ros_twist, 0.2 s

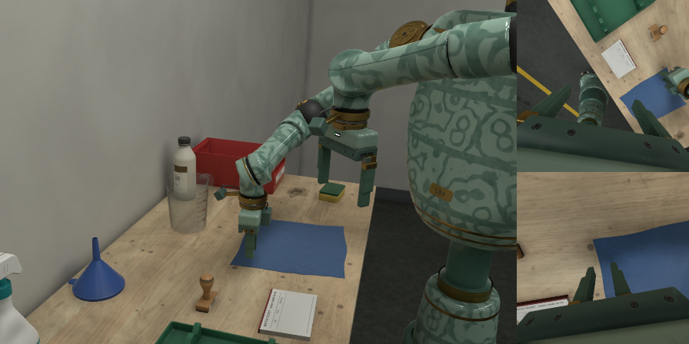R 446 -283 948, -1 -3 -100, -62 -79 3, 28. L 412 -3 1211, 0 0 -100, 0 -100 0, 110. Camera 989 680 1570, -47 -81 -35, -87 49 3

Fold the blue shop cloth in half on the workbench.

right_twist: {linear: {x: -0.001, y: 0.002, z: -0.081}, angular: {x: 0.00, y: 0.00, z: 0.04}}
right_gripper: {position: 0.028}
left_twist: {linear: {x: 0.000, y: 0.000, z: 0.000}, angular: {x: 0.00, y: 0.00, z: 0.00}}
left_gripper: {position: 0.110}
